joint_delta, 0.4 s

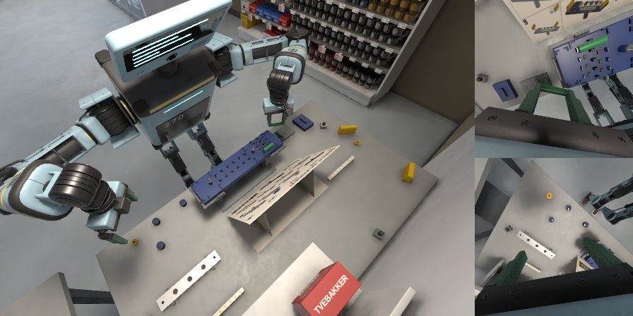R joints 138 68 -86 111 -73 109 -5, 425 -360 314, -1 0 -100, -78 62 1, 110. L joints 123 66 -86 131 -83 96 31, 383 281 200, 1 1 -100, -56 -83 -1, 49. Torso joints 404. Base. Camera 798 -219 887, -47 31 -83, 64 77 -7

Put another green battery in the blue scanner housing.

R501500501500501500501500 L522332478440506476916490 B500500500
